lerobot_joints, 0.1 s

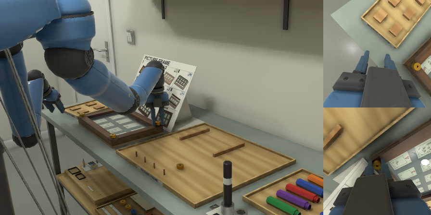R joints -31 50 53 0 -102 154, 611 100 906, 0 0 -100, -84 54 0, 23. L joints 55 6 118 14 -92 -20, 393 576 915, 49 29 -82, 51 -86 0, 46. Torso joints 643. Base. Camera -361 -1065 1470, 62 72 -31, 75 -66 -5
{"right_j1.pos": -30.8, "right_j2.pos": 49.5, "right_j3.pos": 52.7, "right_j4.pos": -0.1, "right_j5.pos": -102.4, "right_j6.pos": 153.8, "right_grip.pos": 25, "left_j1.pos": 55.4, "left_j2.pos": 6.2, "left_j3.pos": 118.2, "left_j4.pos": 13.7, "left_j5.pos": -92.3, "left_j6.pos": -20.4, "left_grip.pos": 49, "t1.pos": 642.7, "forward.pos": 0.0, "left.pos": 0.0, "turn_left.pos": 0.0}

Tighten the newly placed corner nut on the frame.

{"right_j1.pos": -30.9, "right_j2.pos": 49.3, "right_j3.pos": 53.1, "right_j4.pos": -0.2, "right_j5.pos": -102.5, "right_j6.pos": 153.6, "right_grip.pos": 41, "left_j1.pos": 55.4, "left_j2.pos": 6.2, "left_j3.pos": 118.3, "left_j4.pos": 13.8, "left_j5.pos": -92.3, "left_j6.pos": -20.4, "left_grip.pos": 49, "t1.pos": 642.6, "forward.pos": 0.0, "left.pos": 0.1, "turn_left.pos": 0.0}
